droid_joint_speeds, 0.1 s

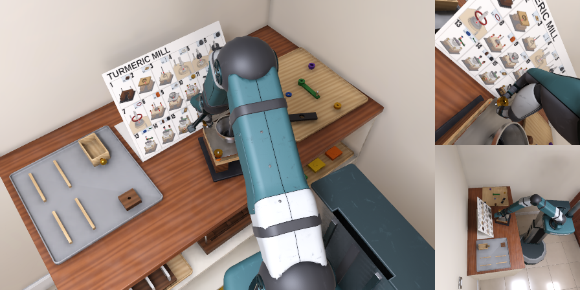R joints 104 52 97 -7 -19, -93 -605 115, -21 0 -98, 1 -100 0, 9, tips 15 29 124, 15 63 125, 6 45 63. Torso joints 861. Base. Camera 261 133 1029, -29 -55 -78, -88 48 -1

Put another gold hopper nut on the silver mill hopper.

[0.00, 0.02, -0.01, -0.01, 0.00, 1.00, 0.000, 0.000, 0.000, 0.000, 0.000, 0.000, 0.000, 0.000, 0.000, 0.000, 0.000, 0.000, 0.00]
